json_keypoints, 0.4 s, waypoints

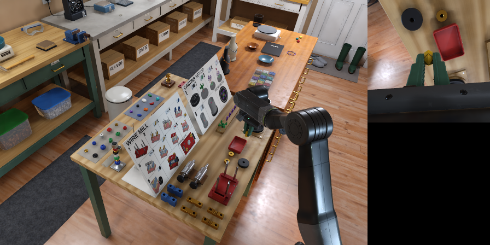R 615 -268 172, 0 -5 -100, 100 8 0, 12. Base. Camera 98 585 1064, 56 -49 -67, -62 -78 5
{"arm": {"points": [614.4, -262.5, 292.1, 598.6, -269.5, 172.3, 630.5, -267.0, 172.2]}, "base": [0.0, 0.0, 0.000]}

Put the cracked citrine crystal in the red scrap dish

{"arm": {"points": [673.1, -308.5, 232.8, 662.9, -310.1, 112.9, 682.8, -308.4, 112.8]}, "base": [0.0, 0.1, 0.000]}
